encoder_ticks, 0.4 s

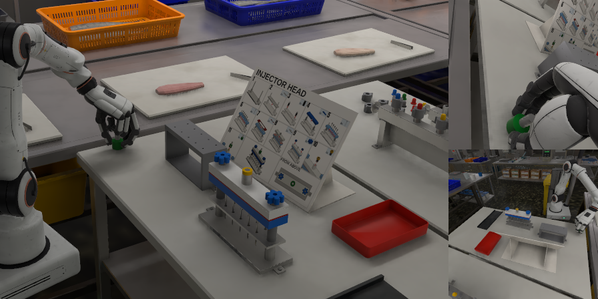R joints -38 6 115 -63 73 85, 521 197 883, 0 0 -100, 70 -72 0, 25, tips 22 41 176, 34 86 178, 8 88 178, -14 58 84, -30 58 76. Torso joints 383. Base. Camera -518 -1332 1811, 62 63 -46, 72 -69 4
1613,2116,3357,1329,2882,3018,25,22,41,176,34,86,178,8,88,178,-14,58,84,-30,58,76,383,0,0,2048

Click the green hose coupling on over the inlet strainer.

1615,2103,3346,1330,2903,2992,10,25,68,168,32,71,173,8,74,172,-14,59,80,-30,59,73,383,0,0,2048
